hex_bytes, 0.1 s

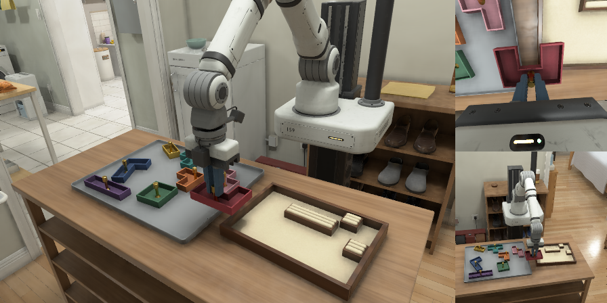R -53 403 621, 0 100 0, 80 0 -60, 13. Base. Camera 1378, -3 45 89, 100 6 0

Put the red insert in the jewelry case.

8028FD8017F480A80FF14800800800
